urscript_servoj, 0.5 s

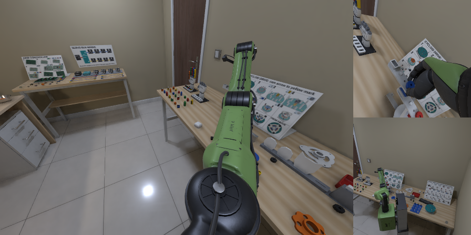R joints 79 87 38 -96 17, 124 -842 243, -2 7 -100, -20 -98 -6, 18, tips 14 29 124, 24 61 125, 6 62 124, -10 42 56. Torso joints 530. Base. Head -60 35. Camera 94 -77 502, 41 -71 -57, -87 -50 0
servoj([1.3716, 1.5195, 0.6656, -1.6717, 0.3019])
rq_move(208)
set_thumb([0.014, 0.029, 0.124])
set_index([0.024, 0.061, 0.125])
set_middle([0.006, 0.062, 0.124])
set_ring([-0.010, 0.042, 0.056])
set_torso([0.530])
set_base([0.000, 0.000, 0.0000])
set_head([-1.0471, 0.6120])

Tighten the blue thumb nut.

servoj([1.0915, 1.5321, 0.7168, -1.7813, 0.9567])
rq_move(250)
set_thumb([0.017, 0.044, 0.120])
set_index([0.023, 0.055, 0.123])
set_middle([0.006, 0.058, 0.124])
set_ring([-0.010, 0.043, 0.056])
set_base([0.000, 0.000, 0.0001])
set_head([-1.0474, 0.6134])
